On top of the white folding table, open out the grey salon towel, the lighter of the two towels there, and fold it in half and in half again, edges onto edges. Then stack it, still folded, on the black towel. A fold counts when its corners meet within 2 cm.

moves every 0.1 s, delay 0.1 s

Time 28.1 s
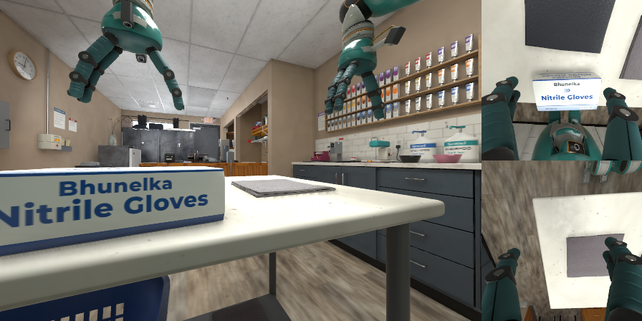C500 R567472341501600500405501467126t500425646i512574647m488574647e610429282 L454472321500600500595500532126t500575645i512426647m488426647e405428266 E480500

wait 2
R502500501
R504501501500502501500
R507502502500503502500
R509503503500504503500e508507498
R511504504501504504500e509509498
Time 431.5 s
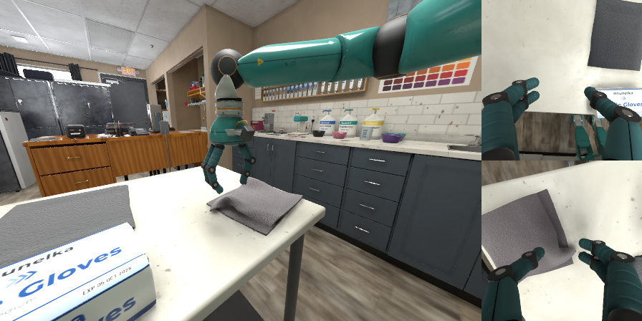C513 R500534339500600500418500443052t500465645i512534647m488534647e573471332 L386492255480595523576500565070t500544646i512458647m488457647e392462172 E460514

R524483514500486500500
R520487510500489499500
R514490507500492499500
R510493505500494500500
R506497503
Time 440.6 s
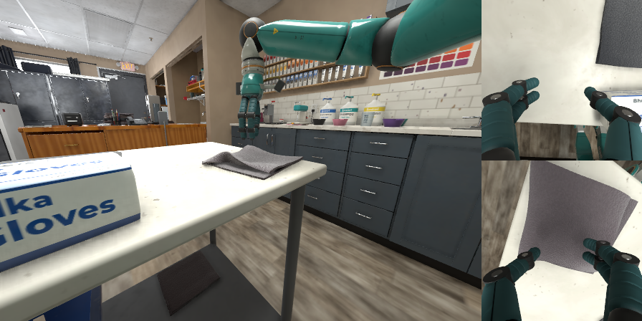C514 R509511366500600500471500404066t500458645i512541647m488541647e577466339 L380486257480595522576500565070t500544646i512458647m488457647e378464179 E460514

R510503500500482500500
R510503500500482500500
R510503501500482500500
R510503501500482500500
R509503501500482500500
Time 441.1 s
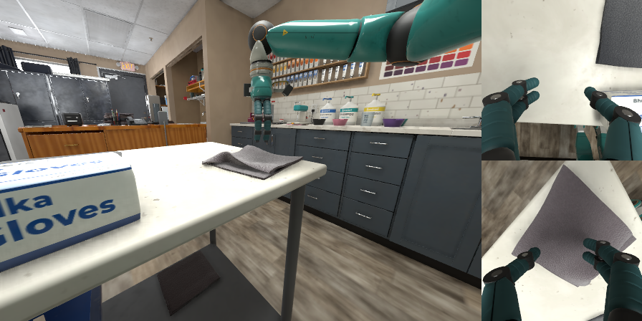C514 R514512366500600500506500400066t500458645i512541647m488541647e582465337 L380486257480595522576500565070t500544646i512458647m488457647e378464179 E460514

R508503501500482500500
R508504500500482500500
R505505500500482500500
R503507500500482500500
R501508500500482500500
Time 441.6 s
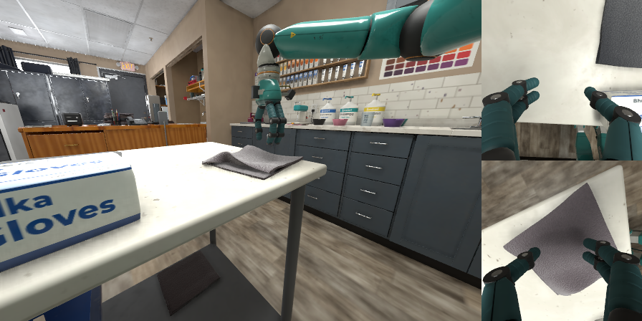C514 R518514366500600500539500408066t500458645i512541647m488541647e585463335 L380486257480595522576500565070t500544646i512458647m488457647e378464179 E460514

R500507500500483500500
R500507500500483500500
R500507500500483500500
R500506500500485500500
R500505500500489500500
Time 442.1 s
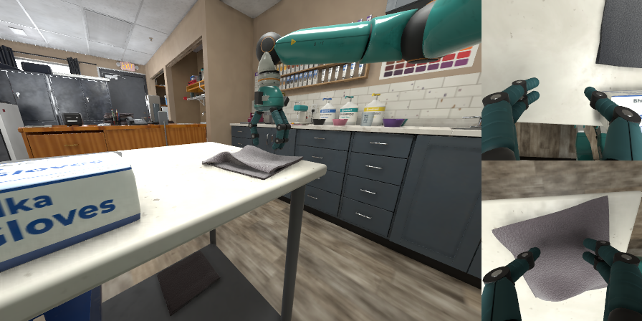C514 R519518366500600500567500426066t500458645i512541647m488541647e586464335 L380486257480595522576500565070t500544646i512458647m488457647e378464179 E460514

R500504500500492500500
R500502500500495500500
R500501500
R500500500500499500500
hold
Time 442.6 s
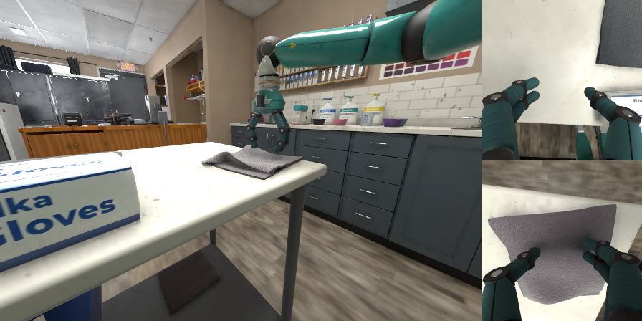C514 R519520366500600500577500436066t500458645i512541647m488541647e586465335 L380486257480595522576500565070t500544646i512458647m488457647e378464179 E460514

hold
R500501500
R500503500
R500505500
R500505500
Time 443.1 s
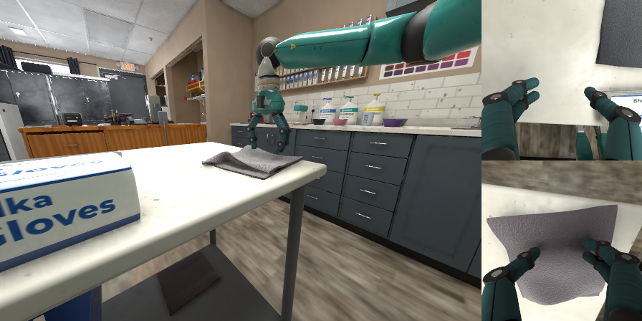C514 R519520366500600500577500436066t500458645i512541647m488541647e586465335 L380486257480595522576500565070t500544646i512458647m488457647e378464179 E460514

R500505500
R500505500
R500505500500501500500
R500505500
R500505500
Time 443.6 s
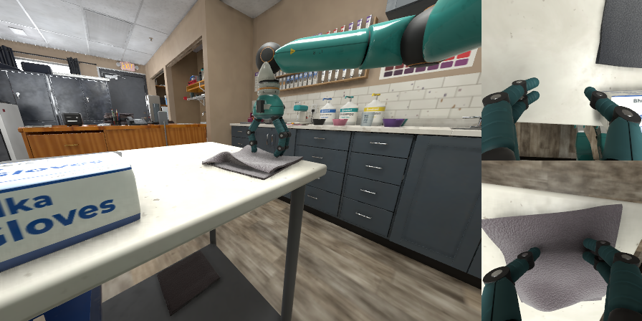C514 R519523366500600500576500436066t500458645i512541647m488541647e586466335 L380486257480595522576500565070t500544646i512458647m488457647e378464179 E460514

R500505500
R500505501
R501505501
R500500500
hold
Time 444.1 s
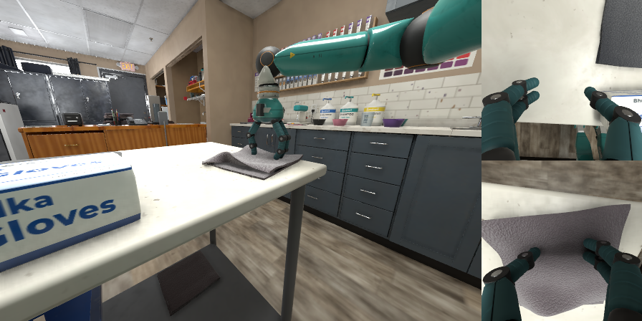C514 R519525366500600500576500435066t500458645i512541647m488541647e586467335 L380486257480595522576500565070t500544646i512458647m488457647e378464179 E460514

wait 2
Ri500500499
hold
R502501501
R506501503500502500500
R512501506500505500500
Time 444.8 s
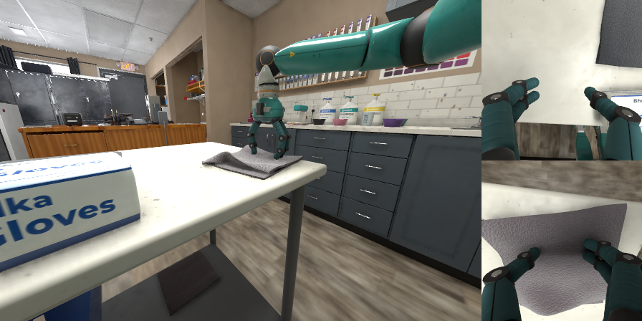C514 R519524366500600500576500436066t500458645i512541646m488541647e586467335 L380486257480595522576500565070t500544646i512458647m488457647e378464179 E460514

R517501508500507500500i500500501
R520501509500508500500
R519501508500507500500
R515502507500505500500
R511502506500504500500
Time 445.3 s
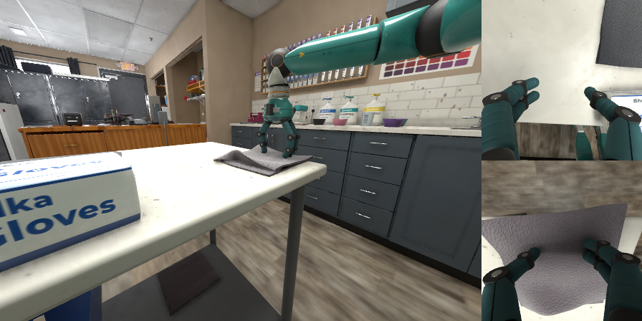C514 R527524370500600500568500427066t500458645i512541647m488541647e591462332 L380486257480595522576500565070t500544646i512458647m488457647e378464179 E460514

R508501504500503500500
R504501502
Ri500501500
hold
hold
R500491500t500509500i500495500m500495500
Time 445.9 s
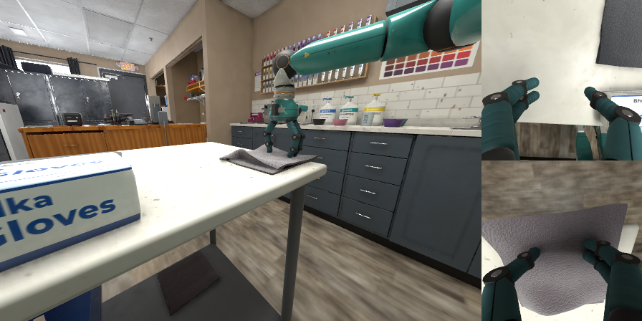C514 R531524372500600500565500424066t500458645i512541647m488541647e592461331 L380486257480595522576500565070t500544646i512458647m488457647e378464179 E460514

R500482500500499500500t500510500
R501480500501494501500t500505500i500495500m500495500
R501483500501488503500t500504500i500495500m500495500
R501488501500484504500i500495500m500495500
R502493502500483503500t500501500i500499500m500499500
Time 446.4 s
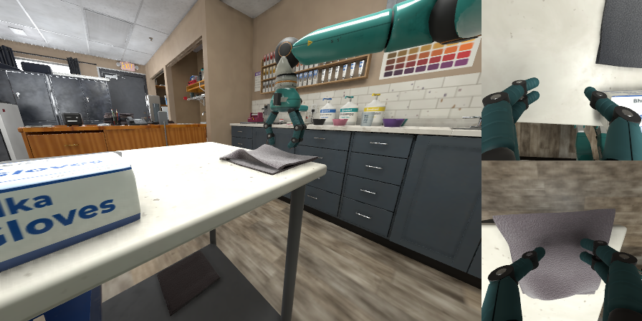C514 R531517372498600500572502430053t500466645i512536647m488536647e593458329 L380486257480595522576500565070t500544646i512458647m488457647e378464179 E460514

R502497502500483503500t500507499i500495499m500495499
R502497502500483504500t500501500i500498500m500498500
R502497502500482504500t500506499i500495499m500495499
R502498502501482504500t500498500i500500501m500500501
R502498502501483504500
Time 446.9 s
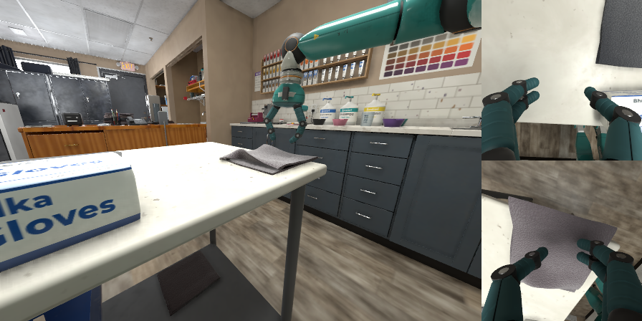C514 R532514373491600499590507457043t500470645i512531646m488531646e595455327 L380486257480595522576500565070t500544646i512458647m488457647e378464179 E460514

R502498502500483504500m500501500
R502498502500483504500
R502498502500482504500
R502498502501482503500
R502498502501483503500
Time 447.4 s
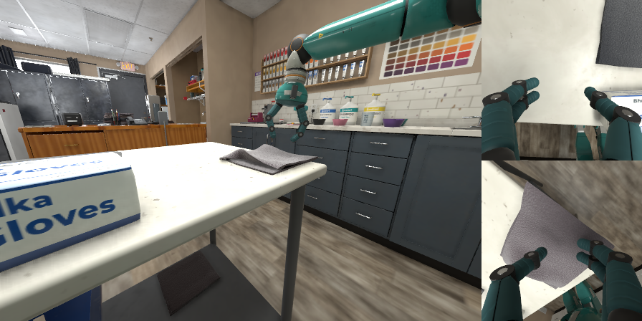C514 R533513374485599495598515489045t500469645i512531647m488531646e596453326 L380486257480595522576500565070t500544646i512458647m488457647e378464179 E460514

R502497502500483504500
R502497502500483504500
R502498502500483504500
R502498502500482504500
R502498502500482504500
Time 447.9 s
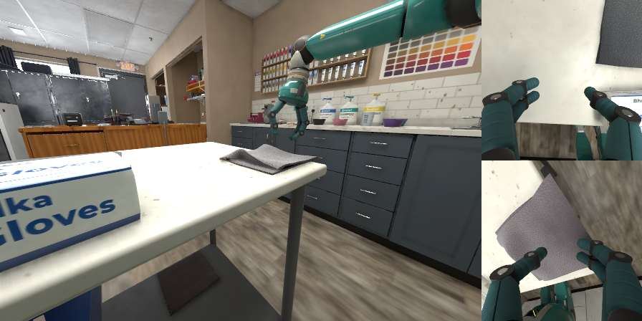C514 R534512375480598490595521521045t500469645i512531647m488531646e596454326 L380486257480595522576500565070t500544646i512458647m488457647e378464179 E460514

R502498501500483503500
R502498502501483503500
R502498502501483504500
R501499502500486503500
R501499501500489502500
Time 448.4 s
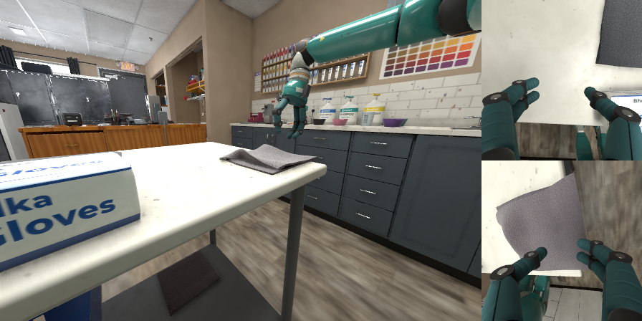C514 R535510376478596484582527551045t500469645i512531647m488531646e595456328 L380486257480595522576500565070t500544646i512458647m488457647e378464179 E460514

R501499501500491502500
R501499500500494501500
hold
R500500500500499500500
hold
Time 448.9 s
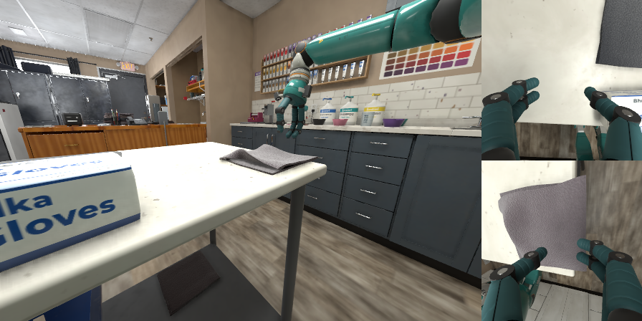C514 R535510376478596481573529562045t500469645i512531647m488531646e594458329 L380486257480595522576500565070t500544646i512458647m488457647e378464179 E460514

hold
R503504503497500503500t500495500i500504499m500504500
R507508506494501507500
R510512509492501510500
R512514511490500512500i500501500e494515506
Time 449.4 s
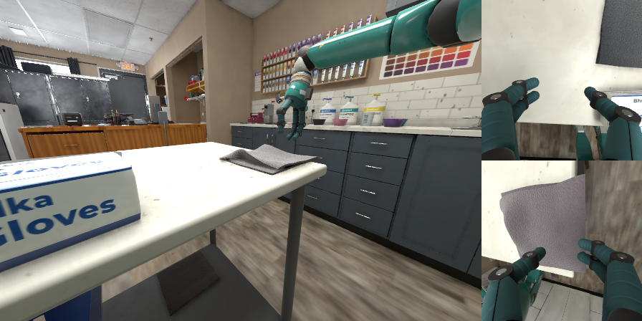C514 R536512378473593477571536561051t500465645i512534647m488533646e594460329 L380486257480595522576500565070t500544646i512458647m488457647e378464179 E460514

R511516510489500513500
R509517508490500512500
R506521504491500510500
R501523500493500508500
R496522497495500506500
